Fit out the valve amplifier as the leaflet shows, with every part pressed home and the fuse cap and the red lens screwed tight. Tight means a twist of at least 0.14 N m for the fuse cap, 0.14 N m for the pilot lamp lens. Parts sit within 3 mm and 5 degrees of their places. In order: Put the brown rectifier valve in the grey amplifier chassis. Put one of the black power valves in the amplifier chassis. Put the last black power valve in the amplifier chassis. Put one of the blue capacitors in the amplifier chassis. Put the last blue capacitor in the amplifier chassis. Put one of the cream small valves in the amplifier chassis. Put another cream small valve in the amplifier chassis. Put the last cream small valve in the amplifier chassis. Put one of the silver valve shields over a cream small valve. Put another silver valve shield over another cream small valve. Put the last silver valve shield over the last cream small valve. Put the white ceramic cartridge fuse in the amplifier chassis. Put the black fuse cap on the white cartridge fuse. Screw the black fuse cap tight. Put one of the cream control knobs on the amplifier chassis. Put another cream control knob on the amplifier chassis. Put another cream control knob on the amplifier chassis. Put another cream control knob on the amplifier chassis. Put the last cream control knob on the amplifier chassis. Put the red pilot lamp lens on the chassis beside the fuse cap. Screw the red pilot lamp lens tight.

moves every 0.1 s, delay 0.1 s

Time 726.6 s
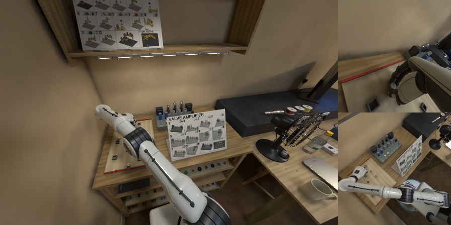C538 R412673424500600505573497568017t521547677i534586678m509586678r486558587l470557578e466597324

R506489500500497500500t501509498i499495499m500495498
R512488500500495500500t500509498r500501496l501501497
R519490501500492500500r500501497l500501497
R524494502500489500500t500510497i499495498r500501497
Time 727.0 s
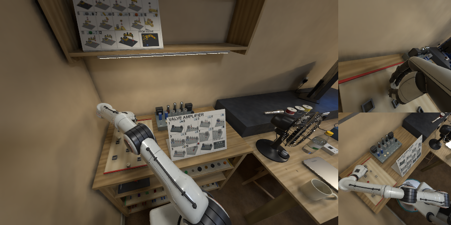C538 R415670424500600505569496572017t521547677i534585678m509585678r486559582l469558575e469591323

R527496502500488500500r500502498
R528497502501488500500t501510497
R528498501500488501500m500495498
R528498501500488501500
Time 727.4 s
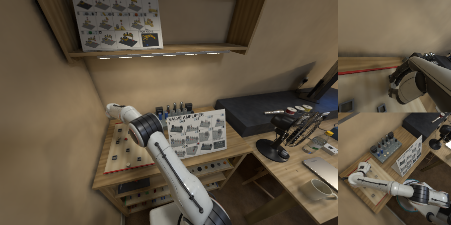C538 R425669425500600505556496583016t521548677i534585678m509585678r486561580l469559573e478574319

R528498502500488500500
R528499502500488500500
R528500502500488500500
R527502501501488500500
